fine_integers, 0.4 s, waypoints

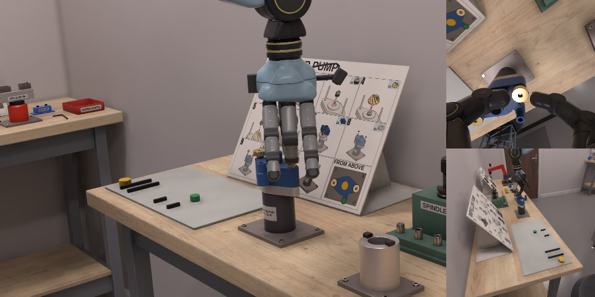R 695 -499 998, 0 0 -100, -36 -93 0, 27, tips 0 -27 157, 30 125 157, 0 23 160, -30 124 157. Base. Camera 224 -1652 1334, 28 93 -24, 95 -31 -8
69462,-49866,99773,-30875,5746,-19,2700,0,-2683,15735,3034,12456,15711,0,2348,15960,-3034,12449,15674,0,0,0

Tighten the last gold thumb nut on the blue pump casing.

69456,-49872,99762,-30864,5793,-18,1513,0,-2068,15733,3034,12390,15738,0,1716,15962,-3034,12379,15717,14,0,-3
